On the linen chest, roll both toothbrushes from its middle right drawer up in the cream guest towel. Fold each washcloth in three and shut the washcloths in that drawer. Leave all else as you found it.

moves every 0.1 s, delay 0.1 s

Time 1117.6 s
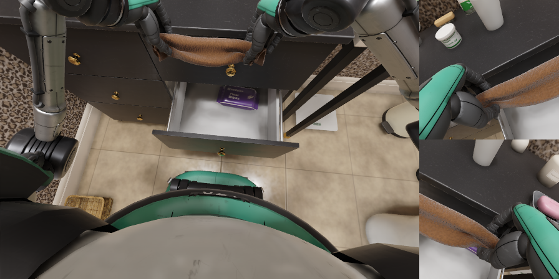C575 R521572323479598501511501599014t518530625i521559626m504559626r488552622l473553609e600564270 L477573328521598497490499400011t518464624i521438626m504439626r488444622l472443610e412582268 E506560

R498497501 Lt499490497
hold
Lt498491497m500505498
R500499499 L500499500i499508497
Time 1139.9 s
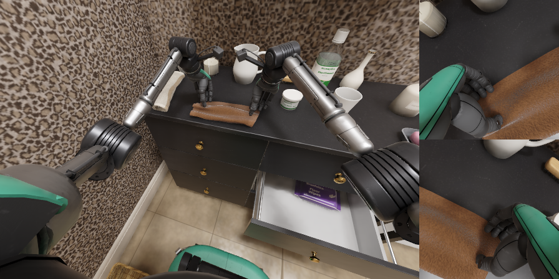C550 R536596369474593476529532590040t515519624i521574625m504573624r488574621l473578610e568560279 L496599384507593465471468410041t515481624i521425625m504427624r488426621l473423609e444570310 E518542

Ri500502500m500505501r500504501 Li500499501r499497501
R501503501498501501500m499506502 L500504500498500501500
R501503501497501501500t500499500i500503500m499506502r500505501 L500504500496500501500i500498500m501495501r500496501l500499500
R501503501496500501500m499506502e499492503 L500504500495500501500m501495501
R501503500495500502500m500507502r499505501l500501500e499490504 L500503500495500501500t500501501i500498500m501494502r500496500l500499500
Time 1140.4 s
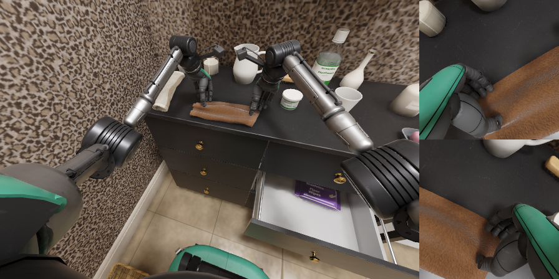C550 R536596369473593474529534589042t515518624i521576625m504574625r488575622l473578610e568559279 L496598384506593463471466411042t515482624i521424626m504426625r487424622l472422609e445569310 E518542

R501502500495500502500i500502501 L500503499494500502500
R501502499494500502500t500499500m500507501r499505500 L500502498494500502500t500501500i499498500m500494501r500496500l500499500
R501502499494500502500i500500501e497489504 L499503497494500502500
R501502498494501502500t500498500i500500499m500506501r500504500l500501500 L499503497493500502500t500501500i500498500m500495501l500499500
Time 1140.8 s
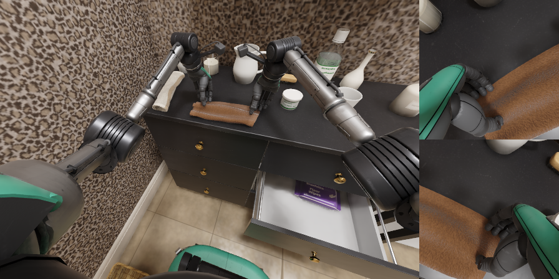C550 R536595369471590468528540587045t514518624i521578626m504578625r487579622l473579610e566554281 L496597383504590457472460413045t515483625i521422626m505423625r488421622l472421610e447566312 E518542

R501502497494501502500i500500499 L499503497493500502500r499498500
R500503496494500502500m499505501l500501500e496491503 L499503496494500501500t500501500m499496501l500499500
R499503496495500502500e497491502 L498504495494500501500
R500503495496501501500m499503501r500501500e500495501 L498504494495500501500r499499501
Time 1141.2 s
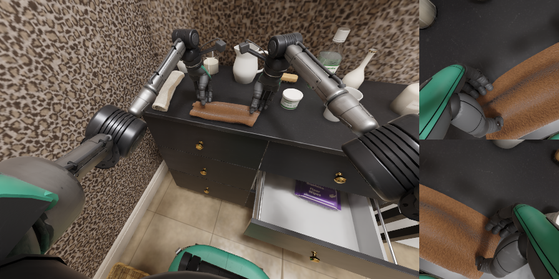C551 R536594367469587461527547584048t514516624i521578625m504580625r487581622l473580610e565550282 L495597382502587451473453416048t515484625i521421626m504421625r487420621l472420610e449563313 E518542

R499504494497501501500e504500499 L498504493r500500501
R498504493498500501500m500502501r500499500e509506498 L497505492i500500499
R497504491m500502501e510510496 L496505490i500501499
R496504489m500502501e511512495 L495505489m500497501
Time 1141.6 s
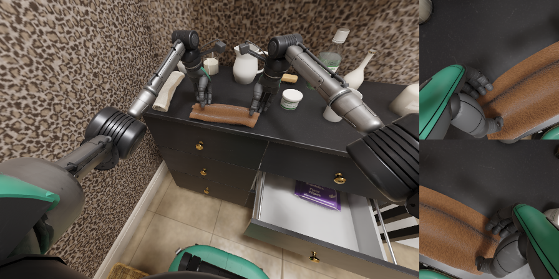C550 R535594365468586460527549583048t514516624i521578625m504579625r488580621l473580610e566549282 L494597379501586449473451417048t515484624i521421625m504421625r487421622l472420610e448564312 E518542

R496504488m500502501 L495504487
R495504486r500499500 L495504486i500500501m500497502r500499500
R495504484 L494504484
R495504483 L494504483r500499500
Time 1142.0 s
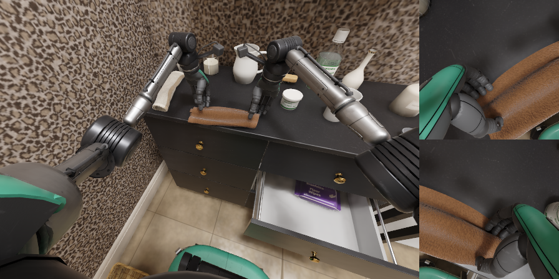C550 R533594360468586460527549583047t514516624i521578625m504578625r488579621l473580610e571554280 L493597374501586449473451417047t515484624i521422625m504422625r487421622l472420610e445568310 E518542

R494504482 L494504482m500497501r499500500
R493504481 L493504481
R493504480r499500501 L492505480
R493504480 L493504480i500501500r501500500
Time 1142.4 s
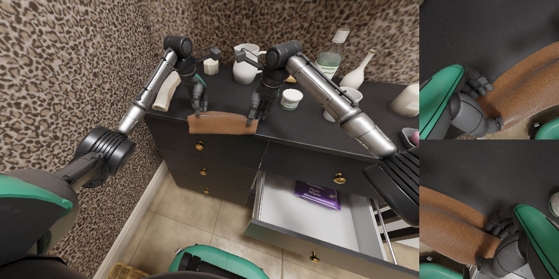C550 R531594353468586460527548583047t514516624i521578625m504578625r488578621l473580610e576559277 L490597367501586449473451417047t515484624i521422626m504422626r487422622l472420610e440573307 E518542

R494504482e510507493 L494504481e485507492
R495504485r500501500e511502495 L495504484e484503494
R497504488e510499496 L495504488e485500496
R498505492e506500498 L497504492i500500499m499496501r499499500e491500498
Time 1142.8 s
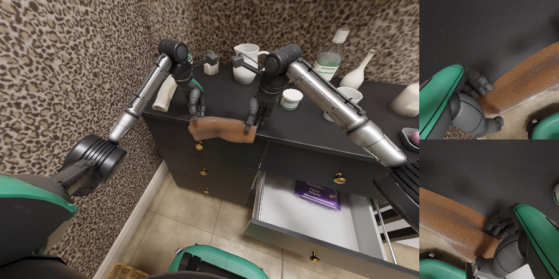C550 R529594347469586460527548583047t514516624i521578625m504578625r487577622l473580610e580561274 L488597360501586449473451417046t515484624i521423626m504423625r488422622l472420610e434576303 E518542

hold
Rr500502500 Li500499500
Rm499503502
hold
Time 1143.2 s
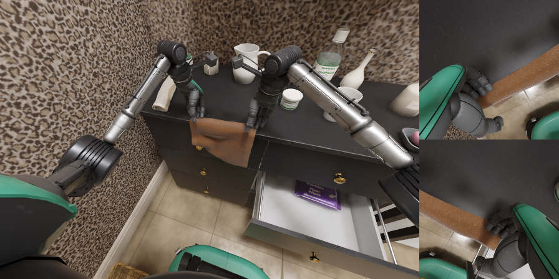C550 R529594346469586460527548583046t514516624i521578625m504577625r487577622l473580610e582561273 L488597359501586449473451417046t515484624i521423625m504423625r487422621l472420610e431576303 E518542

hold
hold
Rm500505501
Ri500500501r501502500
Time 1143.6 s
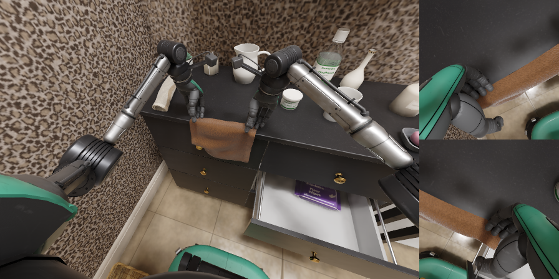C550 R529594346469586460527549583046t514516624i521578625m504576626r487578622l473580610e582561273 L488597359501586449473451417046t515484624i521423625m504423625r487422621l472420610e431576303 E518542

Lr500499500
Rr500503500
Lm500495501
Rm500506501
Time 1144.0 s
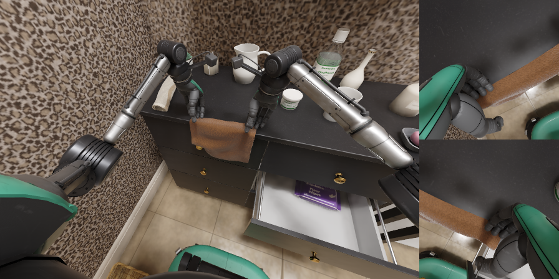C550 R529594346468586460527549583046t514516624i521577626m504577625r488578621l473580610e582561273 L488597359501586449473451417046t515484624i521423625m504423625r487422621l472420610e431576303 E518542

hold
Rr500502501
hold
Ri500501499 Li500499500
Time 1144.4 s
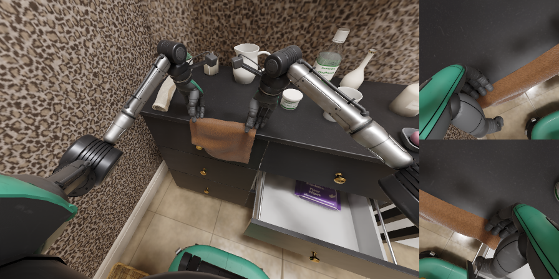C550 R529594345468586460527549583046t514516624i521577626m504577625r488579621l473580610e582561273 L488597359501586449473451417047t515484624i521423625m504422625r487422621l472420610e431576303 E518542

hold
Lr500499501
Ri500501500r499502500
Rm499506501
R500504501 L500504501
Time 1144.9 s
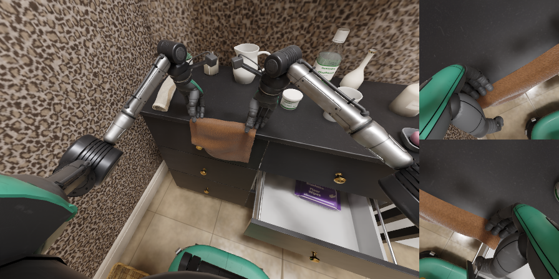C550 R529594345469586460527549583046t514516624i521578625m504577625r488578621l473580610e582561273 L488597359501586449473451417047t515484624i521422625m504422625r487422622l472420610e431576303 E518542

R501504503 L500504503500500500500
R502504505501500500500m500507502 L501504506501500500500
R503504508502500500500r500502501 L502504508502500499500
R504505511502500500500i500500501 L503504511502500499500r500498500
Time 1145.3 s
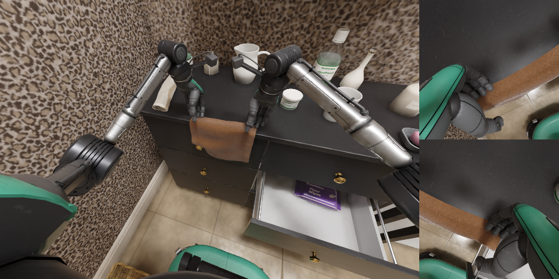C550 R529594347469587461527548584046t514516624i521578625m504577625r487578621l473580610e582561274 L488597361501587450473452417046t515484624i521422625m504423625r488423622l472420610e432576303 E518542

R505505512503500499500 L503504513502499499500
R505505513503500499500 L504504513503499499500
R505505513503500499500m500508502 L504504513503500498500
R505505513503500499500 L504504513503500498500
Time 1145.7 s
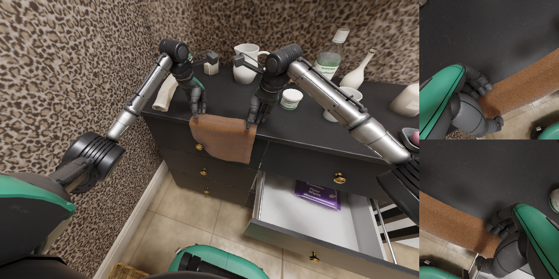C550 R531595352470589465528544586046t514516624i521577626m504577625r487578622l473580610e581560275 L490597365503589454472456414046t515484624i521422625m504423625r488422622l472420610e433575304 E518542

R505505512503500499500r500503500 L504504513503500499500m499494502r500497500
R505505513503500499500 L504505513503500499500
R505505513503500500500i500501499m499508501r500503500 L503504513503500499500
R505505513504500500500 L503505513503500498500
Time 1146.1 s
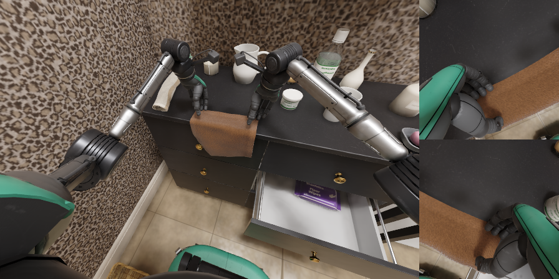C550 R532595357471591469528539588046t514516624i521577626m504577626r488578622l473580610e580559276 L491598371505591458471461412046t515484624i521422625m504423625r488422621l472420610e435574306 E518542

R505505513504501499500 L504505513503500498500m500493501
R505505513503501499500m500508501 L504505513503500499500i500500501r500498500
R505505513503500499500 L504505513503500499500i500501500m500492501
R505505513503500499500 L503504513503500498500
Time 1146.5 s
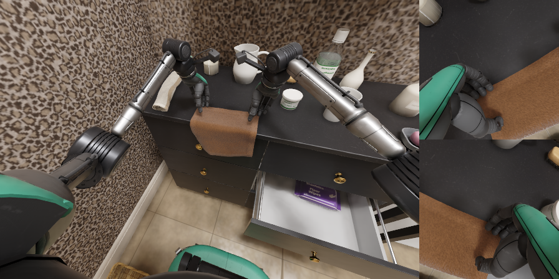C550 R534595362472592474529534589047t514516624i521578625m504578625r488579622l473580610e579558276 L493598376506593463471466411046t515484624i521422626m504423625r488422621l472420610e436573307 E518542

R505505512503500499500i500499500 L503504513503500498500i500500499
R505505511503500499500 L503505512503500499500i500499500
R504505510503500500500 L503505511502500499500
R503505508502500500500r500501500 L502504508m500493502
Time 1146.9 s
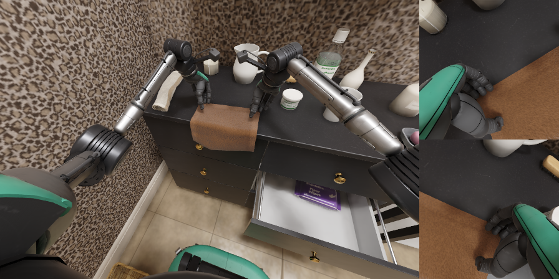C550 R536595366473594479530529591047t514516624i521578625m504579625r488579622l473580610e578557277 L494598380508594467470471409047t515484624i521422625m504422625r488421621l472420610e438572307 E518542

R502505506m499506501 L502504506501499499500
R502504504 L501504504r499499501
L500505502500500500500
Rm500505502 Lr499500500
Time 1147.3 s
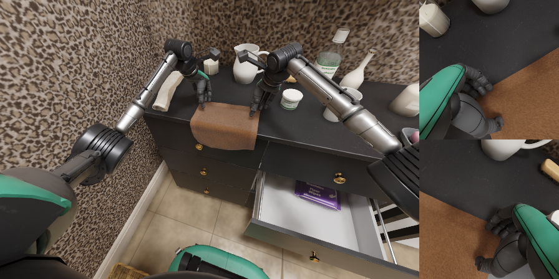C550 R536596368474594480530527592047t514516624i521577625m504579625r488579621l473580610e577556278 L495598382510595469470473408047t515484624i521422625m504422625r487421622l472420610e439572308 E518542

Rr500501501 L500504501m500494501
hold
hold
Rm500505501
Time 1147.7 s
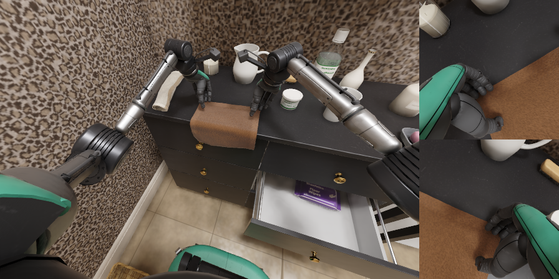C550 R536596368473594480530527592047t514516624i521577625m504579626r488579622l473580610e577556278 L495598382509595469470473408047t515484624i521422625m504422625r487421621l472420610e439572308 E518542

Rr499500500 Lr500500501
Rm500504501 Lm500495502
hold
hold
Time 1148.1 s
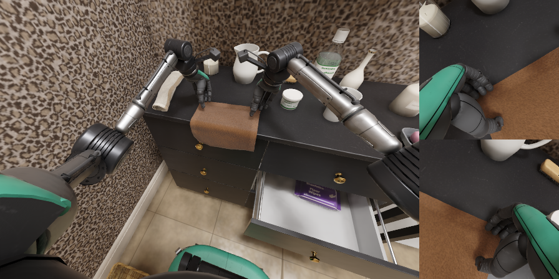C550 R536596368474594480530527592047t514516624i521577625m504578625r487578622l473580610e577556278 L495598382509595469470473408047t515484624i521422625m504422625r487421622l472420610e439572308 E518542

hold
Rr500501500 Lm499495501
Lr500500499
hold
